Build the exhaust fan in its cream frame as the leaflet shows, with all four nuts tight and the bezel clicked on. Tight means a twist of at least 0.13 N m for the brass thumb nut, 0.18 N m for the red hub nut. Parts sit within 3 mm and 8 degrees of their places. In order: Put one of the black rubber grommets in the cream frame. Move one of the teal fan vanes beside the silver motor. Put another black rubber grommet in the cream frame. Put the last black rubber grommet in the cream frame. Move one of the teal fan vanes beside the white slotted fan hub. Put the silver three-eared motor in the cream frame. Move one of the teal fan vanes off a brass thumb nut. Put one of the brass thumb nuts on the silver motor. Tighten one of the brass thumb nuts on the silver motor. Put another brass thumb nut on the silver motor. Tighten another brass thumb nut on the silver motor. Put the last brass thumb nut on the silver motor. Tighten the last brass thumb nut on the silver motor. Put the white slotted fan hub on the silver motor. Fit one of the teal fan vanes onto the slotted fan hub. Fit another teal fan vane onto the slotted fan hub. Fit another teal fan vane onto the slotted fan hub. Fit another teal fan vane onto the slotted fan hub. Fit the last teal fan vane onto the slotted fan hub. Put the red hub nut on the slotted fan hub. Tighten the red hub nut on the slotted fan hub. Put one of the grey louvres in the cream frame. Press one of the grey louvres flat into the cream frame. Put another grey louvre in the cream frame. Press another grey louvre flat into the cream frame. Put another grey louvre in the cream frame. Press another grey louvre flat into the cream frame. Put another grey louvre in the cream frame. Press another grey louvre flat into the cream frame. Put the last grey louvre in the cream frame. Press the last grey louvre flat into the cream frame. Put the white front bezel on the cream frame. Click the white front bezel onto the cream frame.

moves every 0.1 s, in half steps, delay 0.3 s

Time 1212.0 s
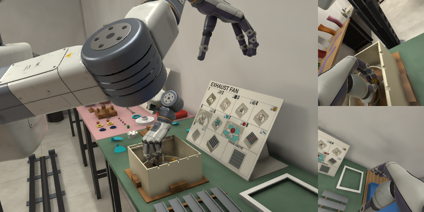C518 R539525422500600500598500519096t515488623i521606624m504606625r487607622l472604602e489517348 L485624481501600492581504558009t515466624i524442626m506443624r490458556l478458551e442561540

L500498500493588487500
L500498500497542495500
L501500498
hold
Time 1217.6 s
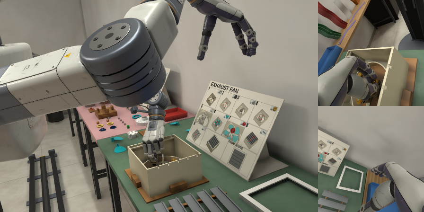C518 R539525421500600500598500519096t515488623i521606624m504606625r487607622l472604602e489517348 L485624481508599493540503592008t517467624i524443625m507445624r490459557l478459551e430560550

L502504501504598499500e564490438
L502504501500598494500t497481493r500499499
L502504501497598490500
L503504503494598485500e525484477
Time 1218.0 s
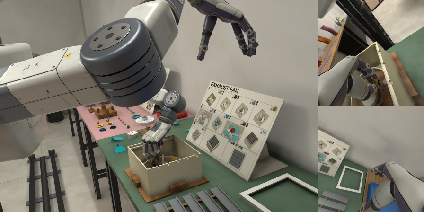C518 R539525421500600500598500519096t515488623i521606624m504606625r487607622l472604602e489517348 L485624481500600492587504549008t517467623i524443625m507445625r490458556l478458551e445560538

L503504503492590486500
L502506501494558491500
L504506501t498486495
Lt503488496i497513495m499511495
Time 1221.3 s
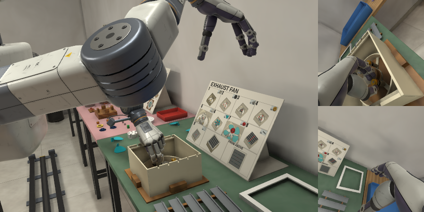C518 R539525422500600500598500519096t515488623i521606624m504606625r487607622l472604602e489517348 L485624481520598505455504589017t515470624i524437625m506439625r490460566l479461560e411561558

Li500504501m500501500
Li500504500
Li500505500
Lt501494499i499503499m500504499
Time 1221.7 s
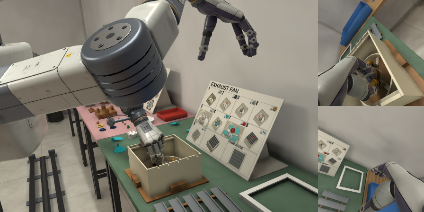C518 R539525421500600500598500519096t515488623i521606624m504606625r487607622l472604602e489517348 L485624481520598505455504589014t515471624i524442625m506443626r490460566l479461560e411561558

L501500502501504502500t501486496i498507497m500508497r500500498l500500498
L501502502503522503500t502479493i498510495m499510495r500500497
L501502504506544507500t501484495i498509496m499508496l501500497
L501502504504564507500r500500497l501499497
L501500504502580508500t501486496m500506497r500500497
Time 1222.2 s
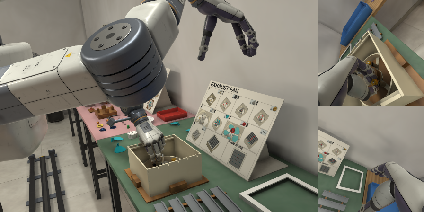C518 R539525421500600500598500519096t515488623i521606624m504606625r487607622l472604602e489517348 L485624481520598505456504590011t515470624i524444626m506444626r490460566l479461559e411561558

L503500503499588511500t501484495i498512496m500507497r500500497l500500498
L505500503496592516500t500482494i498513495m500507497r500500497l500500498
L504500501498594517500t498480493i497514494m500508496l500500498
L504500501502592514500m500507497r500499497l500499498
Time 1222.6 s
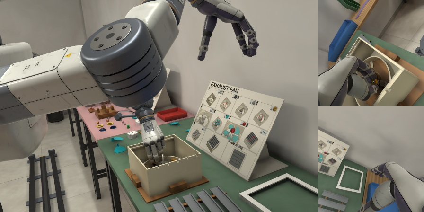C518 R539525421500600500598500519096t515488623i521606624m504606625r487607622l472604602e489517348 L485624481517599501492500600009t516468624i523443626m506446624r490460562l479460556e418559556

L502500499504592507500t496481493m500506497l500499498
L502500499505592503500t494481493e578494441
L500500500502594501500i498515494r499499499l500499499
L502500501502590499500
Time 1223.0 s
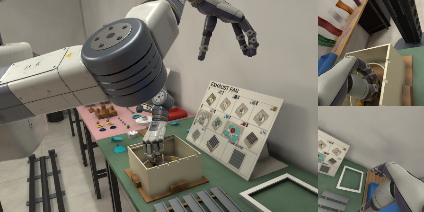C518 R539525422500600500598500519096t515488623i521606624m504606625r487607622l472604602e489517348 L486624481505600492552504586007t520467624i524442626m506448624r491460559l479460553e433562547

L502500501502560499500t491481493m500504498l500499499
L502500501502528499500r500499499
hold
Lt490482493r500498499
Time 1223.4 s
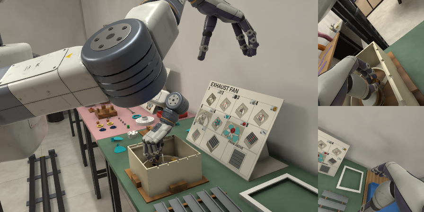C518 R539525421500600500598500519096t515488623i521606624m504606625r487607622l472604602e489517349 L485624481499600492592504540006t521466624i525442626m506448624r490459557l478459552e446562536

hold
L501500502500496500500t494490497i498509497m500502499r500499500
L501500502500488500500t500499500i500501500m500501500r500501500
L501502502502466499500t500502500i500498500m500498500
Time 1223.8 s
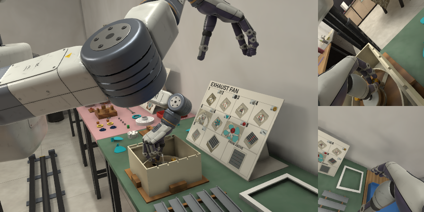C518 R539525422500600500598500519096t515488623i521606624m504606625r487607622l472604602e489517349 L486624481498600493596504528006t520466624i525442626m506448624r490458556l478458551e448561533

L501502502502434499500t500504500i500496500m500496500r500501500e459500542
L499502502499406498500t498506500i500493499m500489500r500501502l500501501
L499500502498394499500t496507500i499494499m500487500r500501504l500502504
L496500501496390493500t496502500i498497499l500501503
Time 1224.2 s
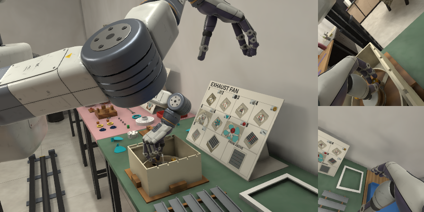C518 R539525421500600500598500519096t515488623i521606624m504606625r487607622l472604602e489517348 L486624481498600493593504538009t521467624i526440626m506447625r490458556l478458551e447562535

L496500499496390486500t496499500m500497501r500501506l501501505e399490572
L496500499497394482500i499501500r500501505
L495498497500402484500r500500504l500500503
L497498495501414487500r500500502l500500502
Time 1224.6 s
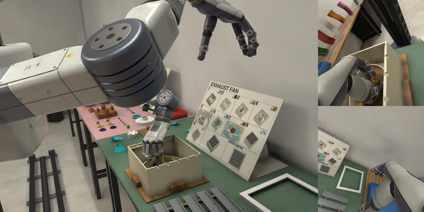C518 R539525422500600500598500519096t515488623i521606624m504606625r487607622l472604602e489517348 L486624481505600494551503586025t518474624i525434625m506434624r490459559l478460554e433563547

L497498495498442492500r500500502
L499498496497472497500
Ll500500501
hold
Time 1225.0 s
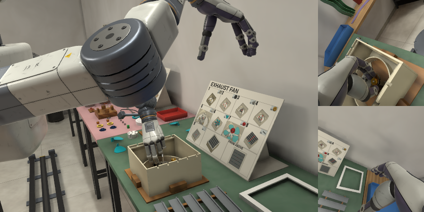C518 R539525422500600500598500519096t515488623i521606624m504606625r487607622l472604602e489517348 L485625481516599503488499599022t515472624i524435625m506435625r490460565l478460558e417560556

hold
Lt500496500i500504500m500505500
Ll501501500
Lt500499500i500504500m500505500
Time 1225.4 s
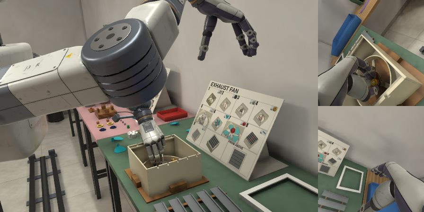C518 R539525422500600500598500519096t515488623i521606624m504606625r487607622l472604602e489517348 L485624481517598504476501597022t515472624i524435625m506435625r490460566l478460559e415559557

Lt500502500i500504500m500505500
Li500504500m500505500
Li500504500m500505500
Li500505500m500506500
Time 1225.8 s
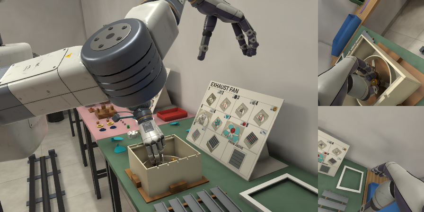C518 R539525422500600500598500519096t515488623i521606624m504606625r487607622l472604602e489517348 L485624481517598503476501597016t515470624i524439625m506440625r490460566l479461559e415559557

Li500505500m500506500
Lt500495499i499501499m500502498
Lt501486497i499504498m500505496r500500498l500499499
L499500504500510500500t502478493i498508496m499509494r500500497l500500497
